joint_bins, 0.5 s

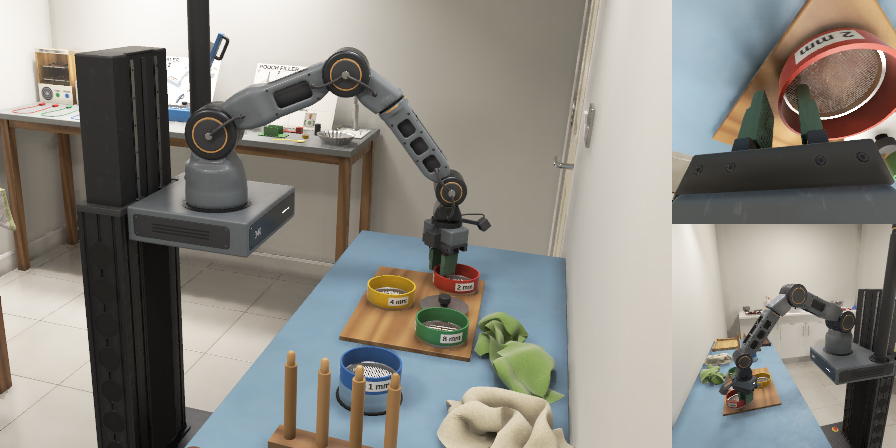R joints -13 57 84 0 39 -36, 567 116 43, 0 0 -100, 76 -65 0, 27. Torso joints 588. Base. Camera 731 -1376 656, -26 91 -33, 96 28 4

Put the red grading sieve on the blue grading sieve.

128 129 128 128 127 128 0 128 128 128 128
